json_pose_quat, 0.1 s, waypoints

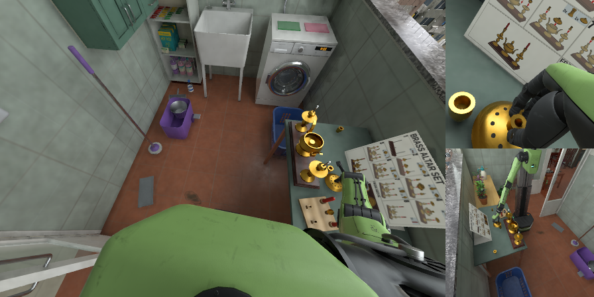R 461 -575 87, 13 4 -99, 30 -95 0, 15, tips 15 30 124, 25 60 125, 5 61 125, -10 40 61. Base. Camera 114 12 888, 47 9 -88, 18 -98 0
{"arm": {"position": [0.461, -0.575, 0.087], "rotation": [0.012, -0.986, -0.154, -0.067], "gripper": 0.015, "thumb": [0.015, 0.030, 0.124], "index": [0.025, 0.060, 0.125], "middle": [0.005, 0.061, 0.125], "ring": [-0.010, 0.040, 0.061]}, "base": [0.000, 0.000, 0.000]}

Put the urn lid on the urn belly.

{"arm": {"position": [0.461, -0.575, 0.116], "rotation": [0.009, -0.992, -0.110, -0.067], "gripper": 0.001, "thumb": [0.018, 0.059, 0.112], "index": [0.021, 0.045, 0.119], "middle": [0.006, 0.047, 0.118], "ring": [-0.010, 0.041, 0.058]}}
